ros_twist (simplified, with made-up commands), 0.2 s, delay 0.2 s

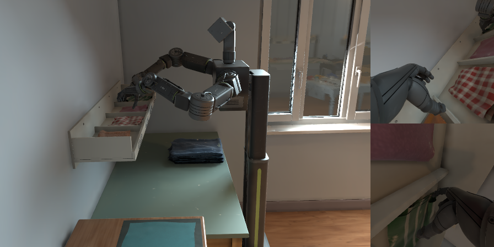R 634 -318 381, -12 -82 -56, 97 2 -24, 52, tips 14 -2 105, 24 92 102, 5 33 54, -8 31 49, -19 32 46. L 563 206 477, 38 -18 -91, -82 39 -42, 60, tips 12 -3 104, 18 -76 105, 3 -76 105, -11 -76 102, -22 -74 92. Base. Camera 251 1741 867, 2 -95 -31, -100 -2 -2

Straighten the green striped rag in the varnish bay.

right_twist: {linear: {x: 0.002, y: -0.024, z: -0.006}, angular: {x: 0.00, y: 0.00, z: 0.00}}
right_gripper: {position: 0.051}
right_thumb: {thumb_x: 0.000, thumb_y: 0.000, thumb_z: 0.000}
right_index: {index_x: 0.000, index_y: 0.000, index_z: 0.000}
right_middle: {middle_x: 0.000, middle_y: 0.000, middle_z: 0.000}
right_ring: {ring_x: 0.000, ring_y: 0.000, ring_z: 0.000}
right_little: {little_x: 0.000, little_y: 0.000, little_z: 0.000}
left_twist: {linear: {x: 0.000, y: 0.000, z: 0.000}, angular: {x: 0.00, y: 0.00, z: 0.00}}
left_gripper: {position: 0.060}
left_thumb: {thumb_x: 0.000, thumb_y: 0.000, thumb_z: 0.000}
left_index: {index_x: 0.000, index_y: 0.000, index_z: 0.000}
left_middle: {middle_x: 0.000, middle_y: 0.000, middle_z: 0.000}
left_ring: {ring_x: 0.000, ring_y: 0.000, ring_z: 0.000}
left_little: {little_x: 0.000, little_y: 0.000, little_z: 0.000}
cmd_vel: {linear: {x: 0.000, y: 0.000}, angular: {z: 0.00}}
